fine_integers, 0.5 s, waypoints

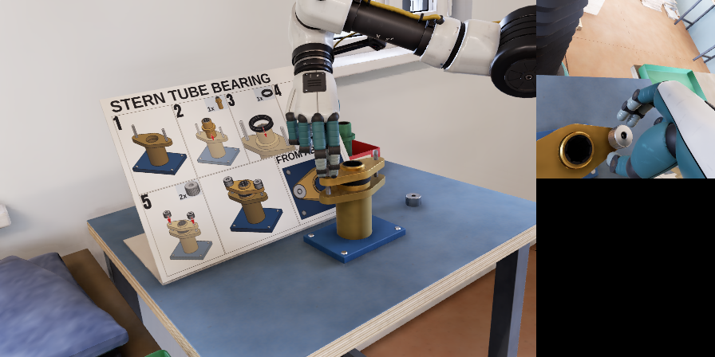R 412 -338 148, 0 1 -100, -9 100 1, 40, tips 15 19 124, 24 74 125, 7 75 125, -10 40 66, -21 39 59. Base. Camera 340 350 383, 22 -91 -34, -98 -20 -9
41160,-33818,14765,1485,-31372,-81,4015,1487,1927,12424,2402,7422,12524,651,7463,12468,-985,4019,6562,-2122,3865,5923,0,0,0

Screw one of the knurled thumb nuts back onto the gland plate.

41151,-33804,14750,1444,-31363,-69,2467,1499,2689,12424,2402,6482,12526,649,6717,12485,-989,4024,6580,-2092,3867,5923,-4,-2,-1
